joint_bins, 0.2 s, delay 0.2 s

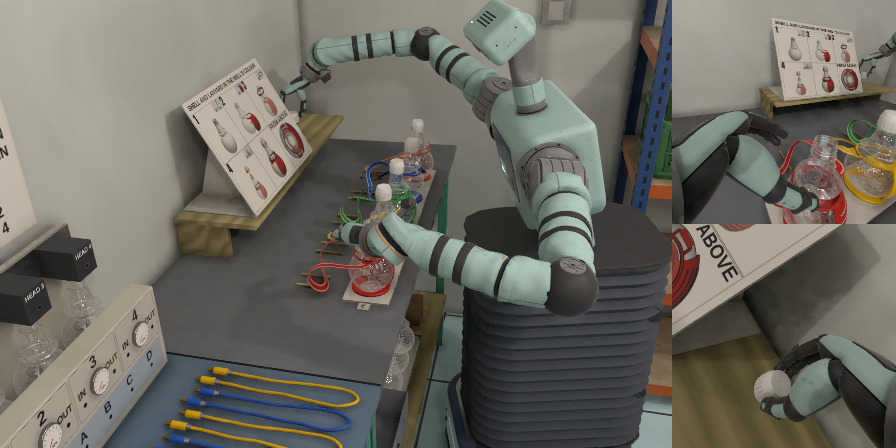R joints 118 86 -111 68 132 -52 7, 655 -484 978, 5 0 -100, 100 8 5, 29, tips 12 18 104, 20 60 105, 5 60 105. L joints 21 84 -1 115 141 -53 26, 468 240 950, -21 -74 -64, -94 34 -9, 71, tips 13 2 104, 20 -81 105, 5 -81 105. Torso joints 149. Base. Camera 486 1394 1596, 3 -88 -47, -100 -1 -5

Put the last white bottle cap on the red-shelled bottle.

137 153 139 173 122 122 121 44 129 131 126 128 127 127 128 126 127 129 128 127 128 128 128 128 223 128 128 128 128 128 128 128 128 128 128 128 128 128
